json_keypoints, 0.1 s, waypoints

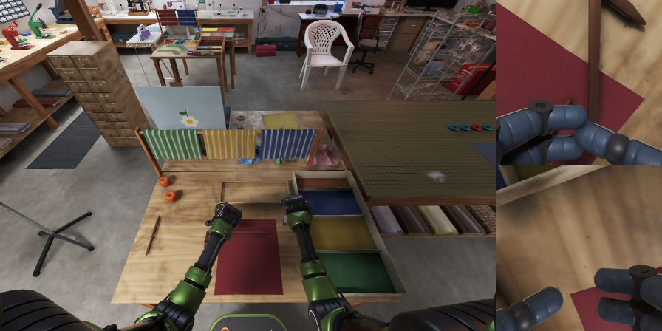R 556 -189 76, 0 1 -100, -97 23 0, 22, tips 0 -20 130, 12 19 131, -12 19 131. L 516 103 67, 0 0 -100, 88 47 0, 0, tips 0 6 128, 12 -4 130, -12 -3 130. Base. Head 0 48. Camera 112 0 941, 67 0 -74, 0 -100 0
{"right": {"points": [556.0, -189.7, 195.7, 576.3, -193.8, 75.7, 535.8, -184.3, 75.7], "thumb": [0.0, -19.9, 130.0], "index": [11.5, 18.6, 131.1], "middle": [-11.5, 19.1, 131.1]}, "left": {"points": [515.9, 103.3, 186.9, 525.2, 108.0, 66.9, 507.5, 98.6, 66.9], "thumb": [0.0, 5.8, 128.5], "index": [11.5, -3.5, 130.1], "middle": [-11.5, -3.3, 130.1]}, "base": [0.0, 0.0, 0.000], "head": [-0.001, 0.837]}

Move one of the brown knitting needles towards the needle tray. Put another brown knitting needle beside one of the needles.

{"right": {"points": [555.9, -189.9, 195.7, 576.3, -194.0, 75.7, 535.6, -184.4, 75.7], "index": [11.5, 17.9, 131.1], "middle": [-11.5, 19.6, 131.0]}, "left": {"points": [518.9, 118.3, 188.2, 527.8, 123.5, 68.3, 510.9, 112.8, 68.2], "thumb": [0.0, 4.6, 127.6], "index": [11.5, -2.8, 129.9], "middle": [-11.5, -2.3, 129.7]}, "base": [0.5, -0.1, 0.000], "head": [-0.004, 0.837]}
